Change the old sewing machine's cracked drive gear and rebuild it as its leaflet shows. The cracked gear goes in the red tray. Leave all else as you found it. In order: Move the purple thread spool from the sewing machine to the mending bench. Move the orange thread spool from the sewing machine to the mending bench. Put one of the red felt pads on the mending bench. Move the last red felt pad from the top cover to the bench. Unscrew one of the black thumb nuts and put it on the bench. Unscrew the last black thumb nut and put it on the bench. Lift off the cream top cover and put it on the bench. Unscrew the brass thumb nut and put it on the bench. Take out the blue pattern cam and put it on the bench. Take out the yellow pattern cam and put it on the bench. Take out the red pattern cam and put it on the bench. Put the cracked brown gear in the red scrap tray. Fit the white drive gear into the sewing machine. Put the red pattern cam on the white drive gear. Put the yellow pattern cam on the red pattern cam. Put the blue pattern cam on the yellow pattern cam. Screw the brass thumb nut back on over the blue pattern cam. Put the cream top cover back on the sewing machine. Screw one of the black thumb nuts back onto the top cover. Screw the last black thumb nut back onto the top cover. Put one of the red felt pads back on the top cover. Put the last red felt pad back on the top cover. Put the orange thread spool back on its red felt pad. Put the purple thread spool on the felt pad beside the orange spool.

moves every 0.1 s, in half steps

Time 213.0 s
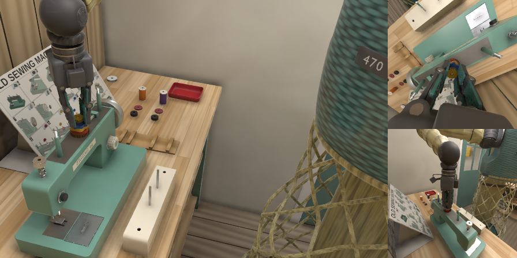C535 R444612415500600500419500442021e482504517

R501490498500404500500
R500492500500404500500
R500492500500402500500
R500492500501402503500
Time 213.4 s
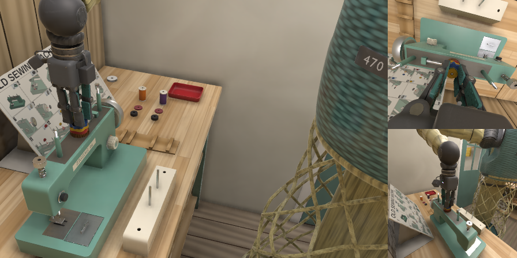C535 R444612415500600500480500402021e482503517

R500492500499402502500
R500492500500402500500e503500503
R500492500502402501500
R501492498500402500500
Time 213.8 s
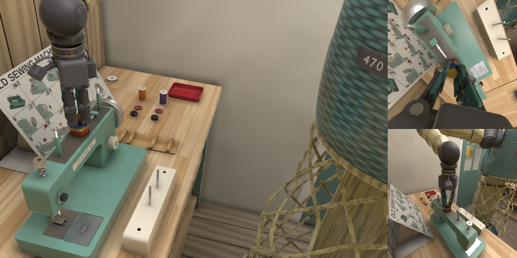C535 R443612415500600500553500415021e482502517

R501492498500402500500
R500492500499400502500
R500492500499402502500
R500492500502404501500e502500501
